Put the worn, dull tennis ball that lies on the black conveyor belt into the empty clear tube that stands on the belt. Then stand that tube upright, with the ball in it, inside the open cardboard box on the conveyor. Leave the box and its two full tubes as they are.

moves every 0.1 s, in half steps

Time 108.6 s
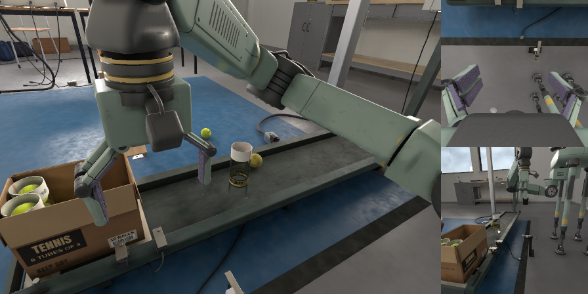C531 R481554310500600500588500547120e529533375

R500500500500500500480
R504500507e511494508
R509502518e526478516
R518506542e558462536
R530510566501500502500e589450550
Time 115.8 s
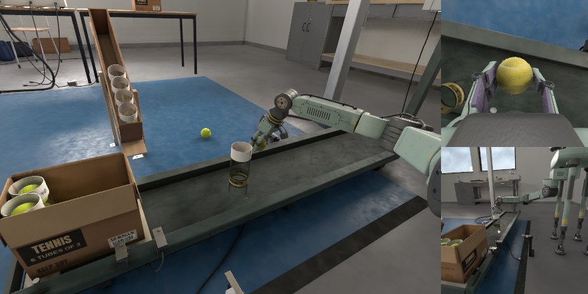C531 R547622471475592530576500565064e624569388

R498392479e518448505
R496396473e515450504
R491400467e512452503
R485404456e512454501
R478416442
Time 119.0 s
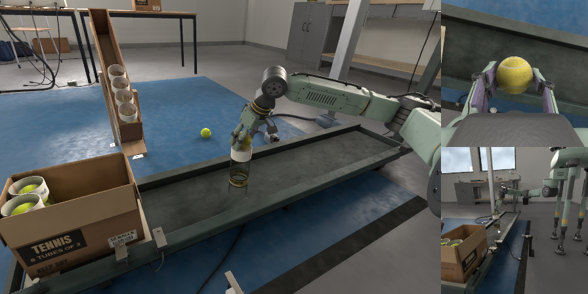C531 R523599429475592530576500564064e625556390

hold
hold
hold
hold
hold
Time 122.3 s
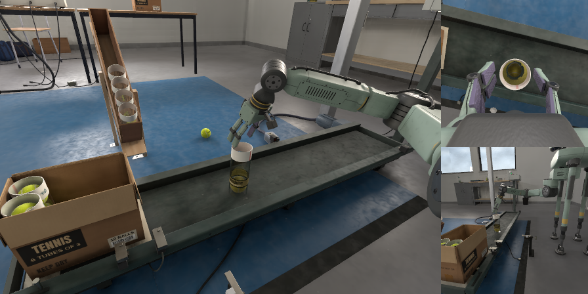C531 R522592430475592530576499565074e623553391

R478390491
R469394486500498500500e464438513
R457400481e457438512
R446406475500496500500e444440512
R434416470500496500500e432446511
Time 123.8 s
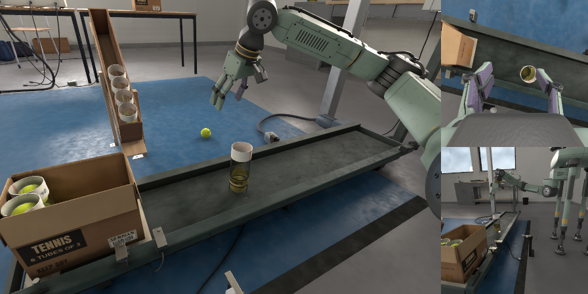C531 R509561422474592528574500568086e609535395

R558570514500504500500e565544486
R558578514e561546484
R551582513500504500500e554548483
R540584509
R529578506500504500500
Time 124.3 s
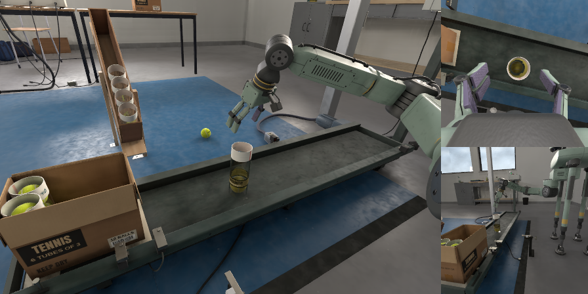C531 R522579425475592529575500566097e624548391

R520566504
R510556502e514530491
R504538500e506516495
R503524501e507506496
Re502506499
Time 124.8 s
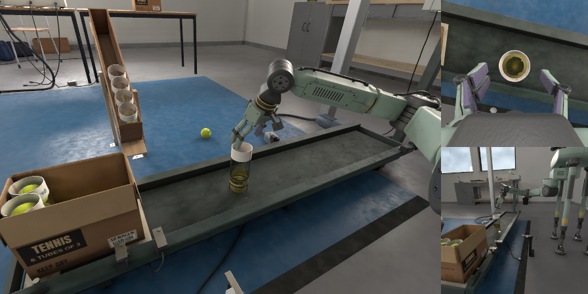C531 R526595426475592530576500565097e628555389

R500502500
hold
hold
hold
R496506506
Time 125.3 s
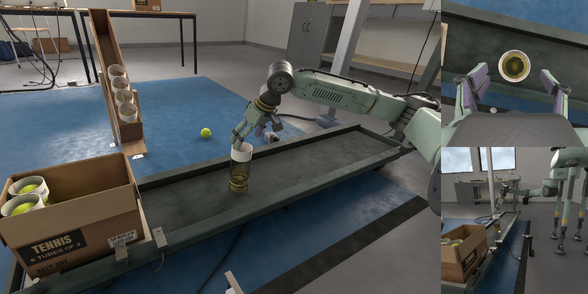C531 R526595426475592530576500565097e627555389

R490518512
R486540516
R486556516e492524502
R489560510501500502500e493526499
R497552504e500526496
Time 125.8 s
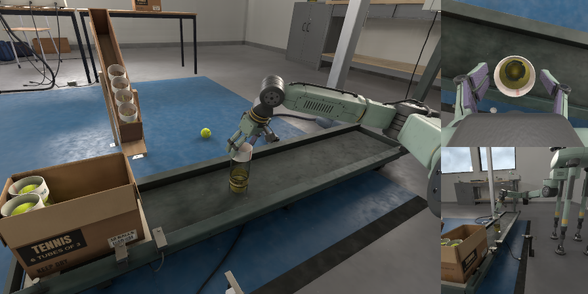C531 R522607430475592530576500565097e625560390

R500540500
R500524500
R500510500
R500504500
hold
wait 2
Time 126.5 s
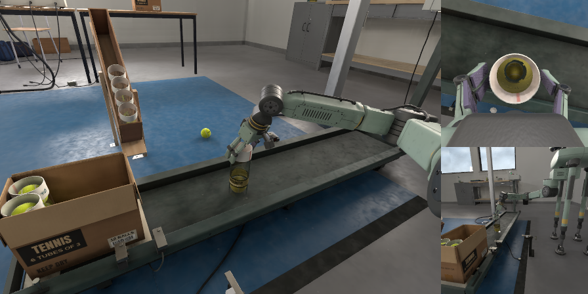C531 R522612430475592530576500565097e625564389

R500500500500500500468
hold
hold
hold
hold
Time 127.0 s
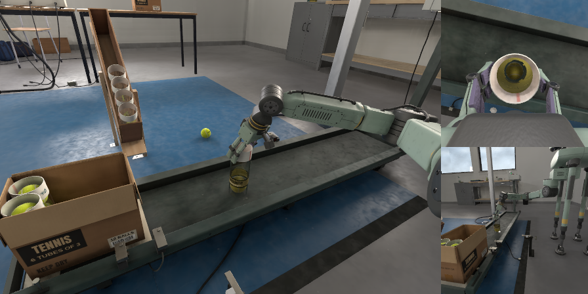C531 R522612430475592530576500565073e625564389

hold
hold
hold
R500492500500500500491
R500480500
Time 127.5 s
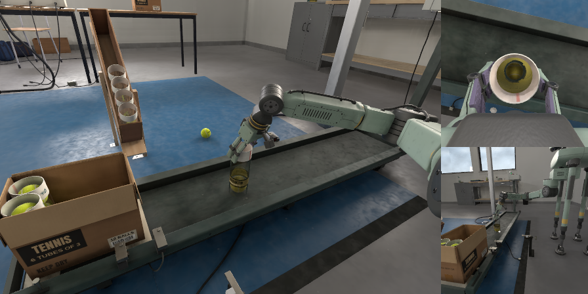C531 R523611430475592530576500565072e625563389

R500456500
R500430500e499460507
R497406499e492448511
R492392497e484444512
R484390494
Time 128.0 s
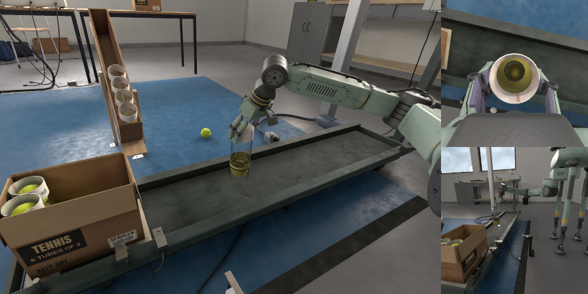C531 R522589429475592530576500565072e624553391

R478390491
R469394486500498500500
R457400481500496500500e455434513
R444406476500496500500e444428512
R432412471500496500500e432436511
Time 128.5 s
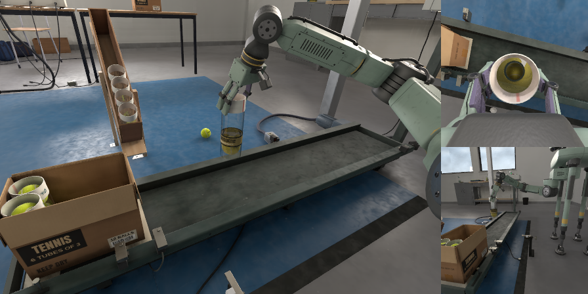C531 R510562424474592529575500566072e612537395

R426426467500494500500e427448509
R417438462500494500500e420454505
R409448460501494502500e412460503
R403458456501494502500e412466498
R402470454501494502500e408470494
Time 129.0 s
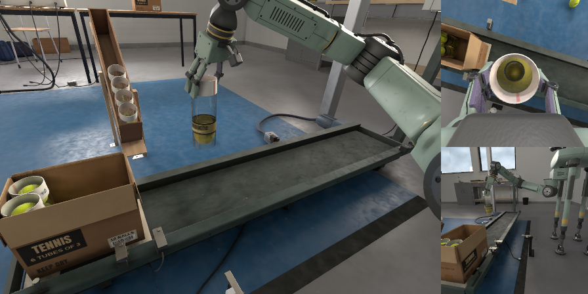C531 R487547414473592527571500570072e590525396

R402480454501494502500e411478490
R398488454501494502500e406484486
R398492454503494501500e404486480
R397498452503494501500e404490476
R397500452501494502500e405492470
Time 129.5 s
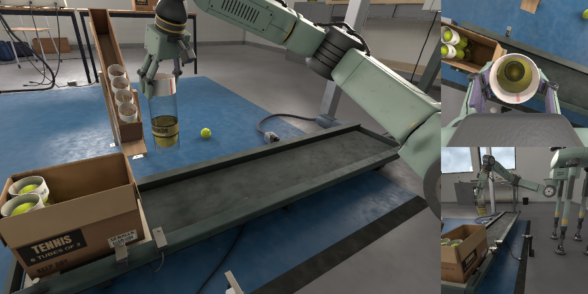C531 R460545401471592526567500574072e564520391

R400500455501494502500e409494464
R398500454501494502500e407494456
R399500453501494502500e407496450
R395500453501494502500e404498440
R398500454e404498431
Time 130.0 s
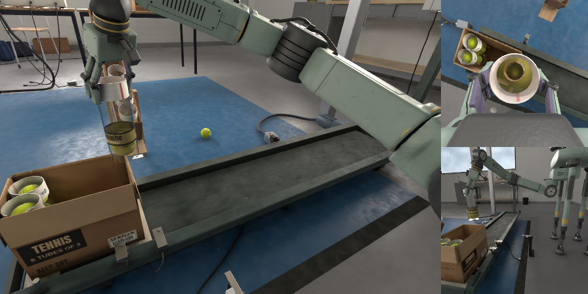C531 R433545389470592524563500577072e539519378

R398500456501496502500e405500419
R412504461e419502420
R423510466e430504421
R447514477
R470516488
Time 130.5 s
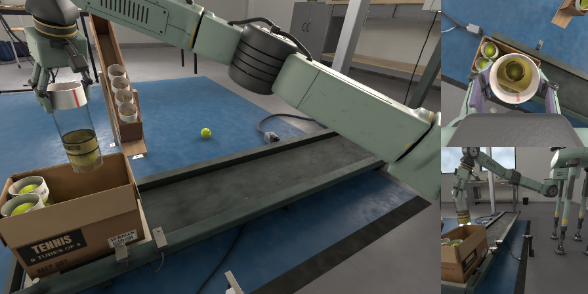C531 R413547379470592524562501578072e518519357

R488514499
R496508502
hold
hold
hold
hold
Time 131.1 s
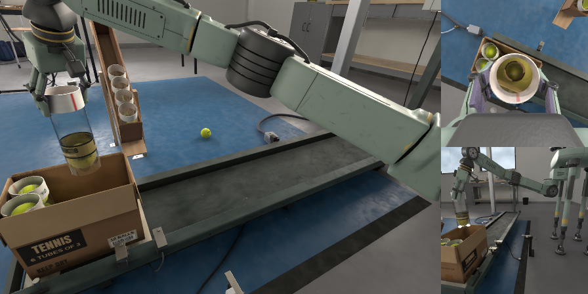C531 R412549379469592524562501578072e517520356

R498512501
R496528502
R495556504
R495578504
R495600503
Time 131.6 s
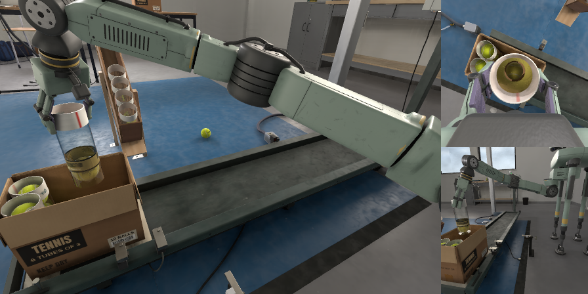C531 R411562380469592524562500578072e518526360

R496606502e512548530
R500610500500498500500
R503610501
R502612499
R500606500500500500500e503550510
